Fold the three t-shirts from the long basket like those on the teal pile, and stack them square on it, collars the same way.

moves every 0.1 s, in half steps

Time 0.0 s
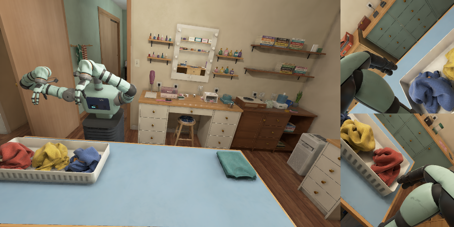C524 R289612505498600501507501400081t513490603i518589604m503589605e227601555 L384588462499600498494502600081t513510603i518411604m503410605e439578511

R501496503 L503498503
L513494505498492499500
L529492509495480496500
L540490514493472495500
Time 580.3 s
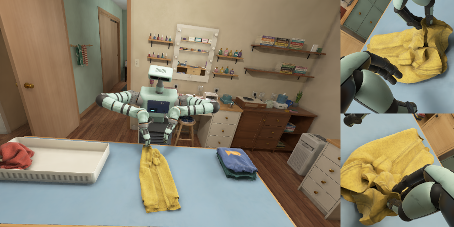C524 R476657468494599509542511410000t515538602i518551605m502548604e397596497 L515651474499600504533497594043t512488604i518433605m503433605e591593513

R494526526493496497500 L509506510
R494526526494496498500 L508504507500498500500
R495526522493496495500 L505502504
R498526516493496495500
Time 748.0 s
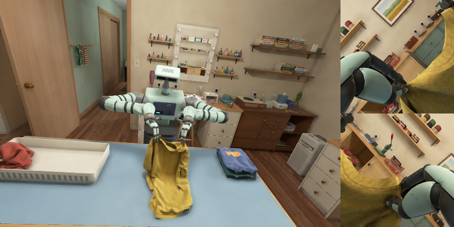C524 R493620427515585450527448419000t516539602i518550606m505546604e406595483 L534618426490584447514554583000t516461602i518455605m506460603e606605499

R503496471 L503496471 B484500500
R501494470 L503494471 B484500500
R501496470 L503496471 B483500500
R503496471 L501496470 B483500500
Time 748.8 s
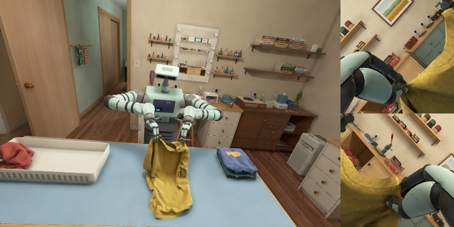C524 R493620427515585450527448419000t516539602i518550606m505546604e410597495 L534618426490584447514554583000t516461602i518455605m506460603e599606510

R501496470e516500492 L503496471 B483500500
R502496475 L502494475 B484500500
R502496473 L502494473 B485500500
R501496470 L502496473 B485500500
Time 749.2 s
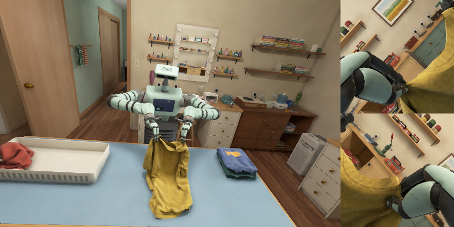C524 R493620427515585450527448419000t516539602i518550606m505546604e413597501 L534618426490584447514554583000t516461602i518455605m506460603e596607515

R502498473 L502498473 B485500500
R503496477 L502496475 B486500500
R503494477 L503496477 B487500500
R503496477 L503496477 B487500500
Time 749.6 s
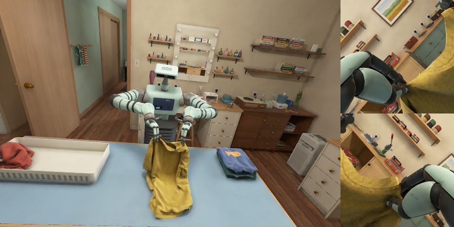C524 R493619427515585450527448419000t516539602i518550606m505546604e416598506 L534618426490584447514554583000t516461602i518455605m506460603e592607519

R500498478 L502496479 B487500500
R501498481 L501496481e484494491 B488500500
R501496481 L501496481 B489500500
R501496481 L502496484 B490500500
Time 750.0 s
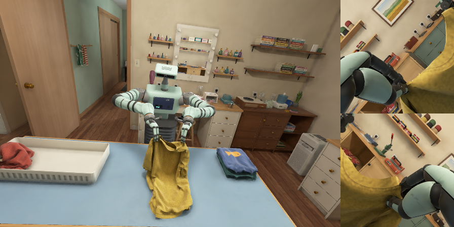C524 R493620427515585450527448419000t516539602i518550606m505546604e419599510 L534618426490584446514554583000t516461602i518455605m506460603e588606523

R502496484 L502496486 B491500500
R501496487e517496496 L502498486 B491500500
R500496489 L501498487 B492500500
R501494492 L501494492 B493500500
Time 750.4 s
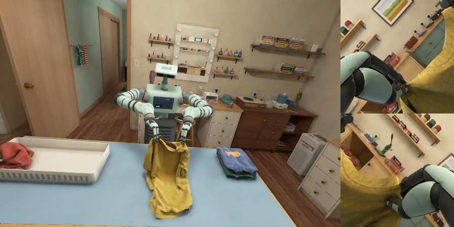C524 R493620427515585450527448419000t516539602i518550606m505546604e421598513 L534618426490584446514554583000t516461602i518455605m506460603e585606526

R501498492 L501496492 B494500500
R500498494 L500498494 B495500500
R500498494 L500496496 B496500500
L501496498
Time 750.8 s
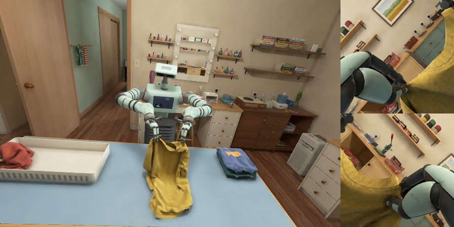C524 R493620427515585450527448419000t516539602i518550606m505546604e423598515 L534618426490584446514554583000t516461602i518455605m506460603e584605528

R500496500 L500496500 B498500499
hold
hold
hold
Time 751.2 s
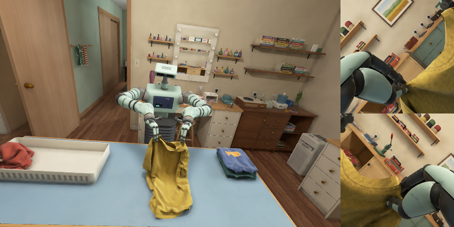C524 R492620427515585450527448419000t516539602i518550606m505546604e423598516 L534618426490584446514555583000t516461602i518455605m506460603e583605528

hold
hold
hold
hold
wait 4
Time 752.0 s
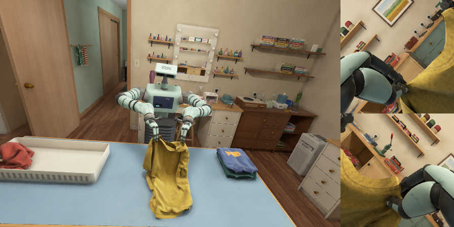C524 R492620427515585450527448419000t516539602i518550606m505546604e423598516 L534618426490584446514555583000t516461602i518455605m506460603e583605528

R497516523 L499516523
R496534542502500501500 L498534542502500501500
R496540548 L498540549503500499500
R498540549502500501500 L498540549503500499500
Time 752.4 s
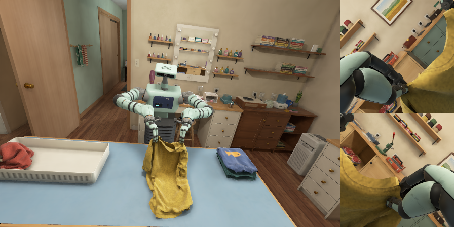C524 R492626434514586450527448419000t516539602i518550606m505546604e418602517 L533625433491584447514554583000t516461602i518455605m506460603e588610530

R497540546504500501500 L498544549
R497540544 L498544547504500500500
R497540546 L497544546
R496540548504500501500 L497542544
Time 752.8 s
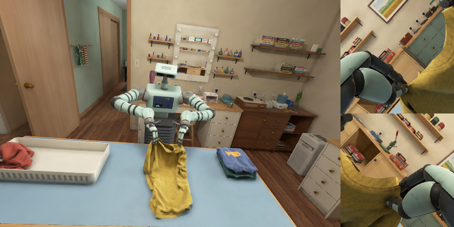C524 R491636444514586451528449418000t516539602i518550606m505546604e412607518 L533635443491585448514552584000t516461602i518455605m506460603e594616534

R496542548e484518507 L497540546503500499500e516522513
R497542546 L497540546
R497540546504500500500 L497542546504500500500
R497542546 L497542546
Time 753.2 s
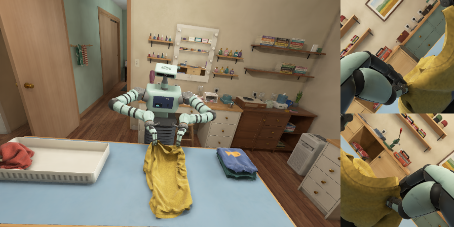C524 R490646454514587453528451417000t516539602i518550606m505546604e408612520 L532645453491586450514551585000t516461602i518454605m506460603e598622537

R499540545 L497542544
R498540547504498501500 L497542544503502499500
R498540547e491520507 L498540547e511522515
R497540546502500501500 L497538546503500499500
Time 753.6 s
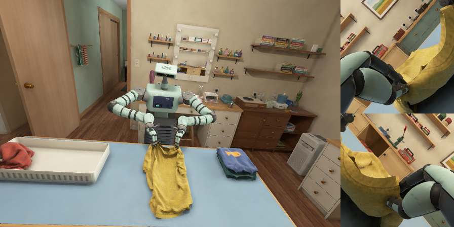C524 R490655464514588455529453417000t516539602i518550606m505546604e405618522 L532655463491587451515550585000t516461602i518454605m506460603e601628541

R497534540 L498532538
R499526530502500501500 L496526531504500500500
R498522527504500501500 L498522527
R498520527 L498522527
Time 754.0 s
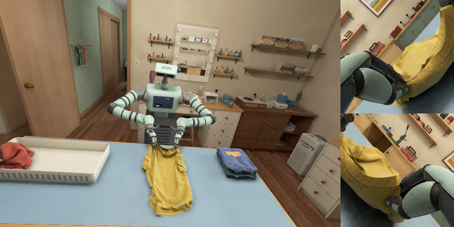C524 R489663472513589456529455416000t516539602i518550606m505546604e403623524 L531662470491588453515548587000t516461602i518454605m506460603e603633544

R498520527502500501500 L497522529502500501500
R497522529 L497522529503500499500
R497522529502500501500e499512504 L497522529503500499500e501510507
R498522527 L497520529
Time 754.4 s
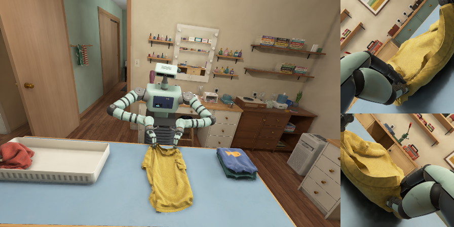C524 R489668478513590457529456415000t516539602i518550606m505546604e403626525 L531668476492589454515546587000t516461602i518454605m506460603e603636546

R500522528502500501500 L498522527502500501500
R498520525502500501500 L498522527
R498512516502500501500 L498510516
L498500506
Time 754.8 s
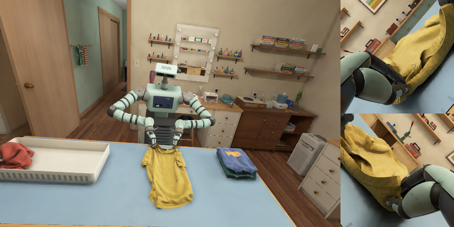C524 R489673482512590458529457415000t516539602i518550606m505546604e402630526 L530672481491589455515546588000t516461602i518454605m506460603e604640549

hold
hold
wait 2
R499496502502500501500 L499496502503500499500t503469479
R499496502504500501500t501523486i498476488m499492496 L499496502505500498500t501477487i498519490m498505497
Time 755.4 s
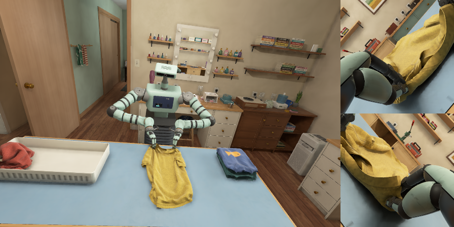C524 R488673483512591459529458414000t516539602i518550606m505546604e402629526 L530672481492589456515545588000t516461602i518454605m506460603e604639548

R499496502504500501500t498502498i499492496m499502499 Lt498498498i500504498m498495501
R499496502504500501500t497492502i500498499m499503501 L501496503504500500500t497507501i500499500m499493502
R499496502504500501500t496484502i500505499m500509501 L501496503504500500500t496515502i499492500m500486503
R499494502504500501500t497488503i500503500m500505502 L499496502504500500500t497510502i499497500m500492502
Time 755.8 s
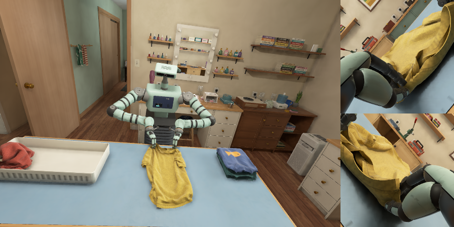C524 R488673483511592462530460413006t514532604i518549605m503550605e402628526 L530672481492591459516542589003t514468603i518452605m504452605e604638548

R499496502504500501500t498488501i500508500m500507501 L499496502505500498500t498511501i499492500m500492501
R499496502506500502500t500489500i500510500m500510500 L499496504505500498500t500510500i500490500m500491500
R500496511510500502500t500489500i500512500m500512500 L497496512509500499500t500513500i500487500m500487500
R501494520514500503500 L496494520513500499500
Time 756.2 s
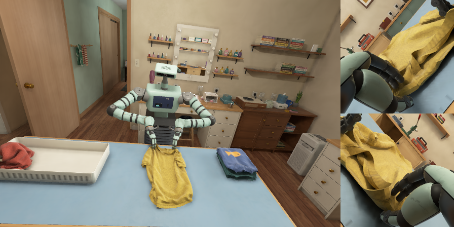C524 R488672484510594467530466411031t512517605i518561605m503561606e402627525 L530672482493593464516537592028t512481604i518440605m504440605e603637547

R499494523513500505500m500504500 L497492523516500498500
R498494525515500506500 L497494523516500498500i500498500
R498494525516500504500e506480491 L497494523514500497500
R499494523515500506500 L497494525515500495500e496482488
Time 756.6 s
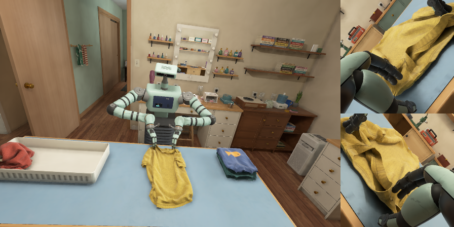C524 R488671489506597477531477408039t512513605i518565605m503565606e403623524 L530672488495597475517526595040t512487604i517435605m504434605e603635545

R499494523515500506500 L497494525517500496500
R499490523516500504500 L497490523516500498500
R498476516512500503500 L502478516512500498500
R494460509506500502500 L505460509507500499500
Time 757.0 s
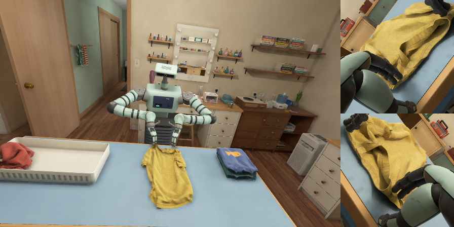C524 R487669494503599488532487406039t512513605i518565605m503565606e404619523 L529669492497599485517515597040t512487604i518435605m504434605e603630543

R491454507504500501500 L506452507504500500500
R491450505504500501500 L506452507504500500500
R493450506506500502500 L506452507504500500500
R490450504506500502500 L507450505505500498500
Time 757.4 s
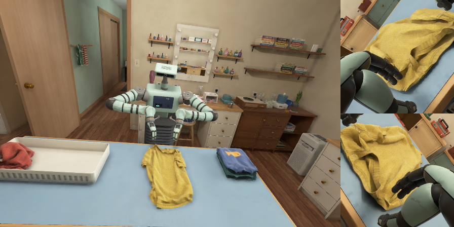C524 R485659495502600491532491406039t512513605i518565605m503565606e402611523 L531660494497599489517511598040t512487604i518435605m504434605e604623542

R488440493507500503500 L513438494508500497500
R486428481509498504500i500501500m500501500 L516426483510500497500i500499500
R486420477511498504500 L517422479512500498500
R486420475511500504500t500499500 L517420479512502498500m500499500
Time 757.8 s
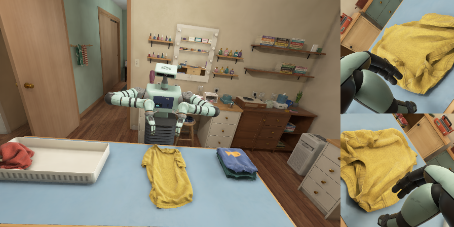C524 R482644492499600498533498406040t512513605i518566605m503566606e400601524 L534645491499600496517504598040t512487604i518434605m504434605e604612541

R486422475511500504500 L520420478512502498500
R484422474511498504500 L520422478512500498500t500501500
R484422474509498504500 L520422478512500498500
R484422476509500504500 L520422478512502498500i500499500
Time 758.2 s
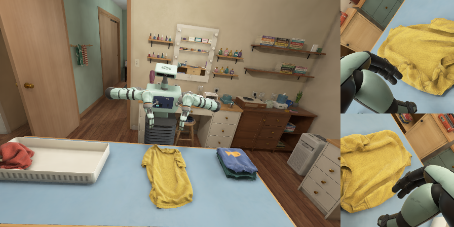C524 R479627486496600507534508406041t512513605i518566605m503566606e402591525 L539628486500600506518494598041t512488604i518434605m504433605e603600540

R484422476511500504500 L520422478510502497500
R484424474511498504500t500499500i500501500m500501500 L521422480510500497500
R484424476509498504500 L519422480512500498500
R483424478509500504500 L519424480512500498500m500499500
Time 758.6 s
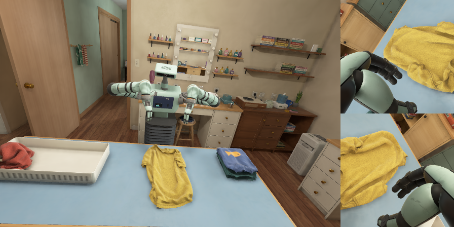C524 R475610480493599515534517408042t512512605i518567605m503567606e406583525 L543611481502599515519485597042t512488604i518433605m504433605e598590539

R484424476511500504500 L519424480510500497500
R484422476509500504500 L519424480510502497500t500501500i500499500
R484422476509498504500 L519424480510502496500
R486430477509498504500 L516430483510500497500
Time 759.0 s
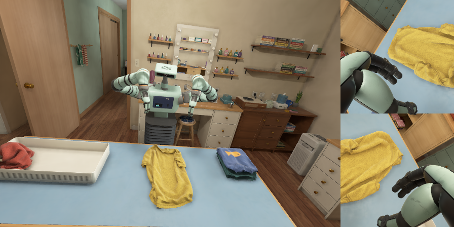C524 R471592474490597524535526410043t512512605i518567605m503567606e415574525 L548594476504597524520476595043t512489604i518433605m504433605e590579537

R492456488505500504500 L508456490505500498500
L503484499
hold
hold
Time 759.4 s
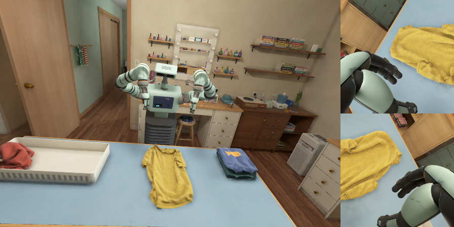C524 R470587473488596526534529411043t512512605i518567605m503567606e419571525 L549589474505596526520473594044t512489604i518432605m504433605e586575536

hold
B506500500
B517501500
B528502499
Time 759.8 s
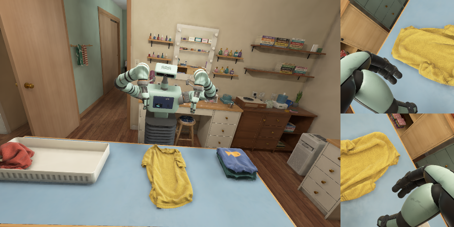C524 R471586469489596525534528410043t512512605i518567605m503567606e419571522 L549588471505597525520474595044t512489604i518432605m504433605e586575533

B537503498
B544504499
R500498500 B550504499
B552504498
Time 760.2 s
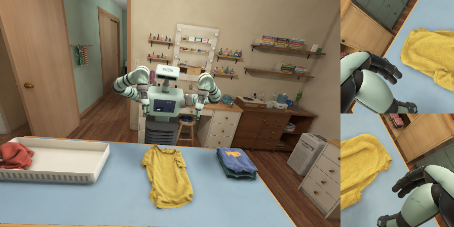C524 R474587447489596526534529410043t512512605i518567605m503567606e422572503 L552589448505596526520473594044t512489604i518432605m504433605e589576513

B551504498
B547503499
B542503499
B534502499
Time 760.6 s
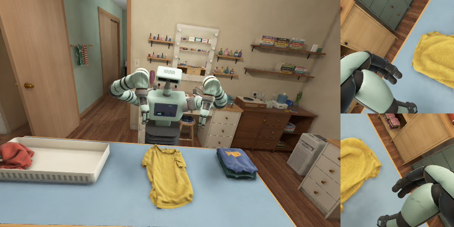C524 R476587427489596526533529410043t512512605i518567605m503567606e424571483 L555589428505596526521473594044t512489604i518432605m504433605e592575493

B524501499
R498492510 B512501500
hold
hold
